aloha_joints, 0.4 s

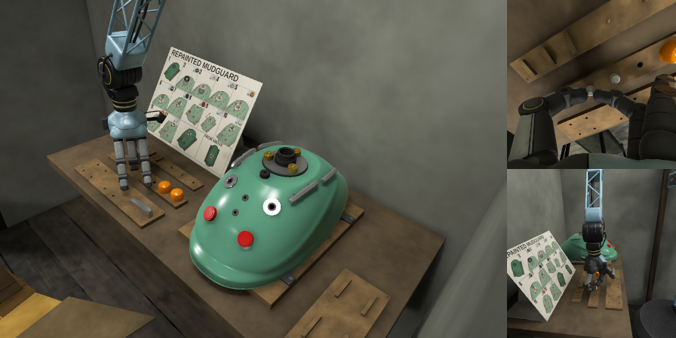R joints -5 84 33 94 98 -35 30, 581 310 27, -2 -4 -100, -49 -87 5, 8, tips 0 -18 157, 30 114 166, 0 13 159, -30 117 164. Torso joints 792. Base. Camera 148 -490 626, 64 52 -57, 66 -74 7
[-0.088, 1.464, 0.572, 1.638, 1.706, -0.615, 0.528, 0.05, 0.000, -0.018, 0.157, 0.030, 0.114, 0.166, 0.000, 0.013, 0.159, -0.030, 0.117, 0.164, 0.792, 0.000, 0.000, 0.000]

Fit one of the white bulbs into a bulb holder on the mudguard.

[-0.084, 1.397, 0.566, 1.713, 1.682, -0.623, 0.557, 0.00, 0.000, -0.013, 0.155, 0.030, 0.111, 0.168, 0.000, 0.005, 0.156, -0.030, 0.111, 0.168, 0.792, 0.000, 0.000, 0.000]
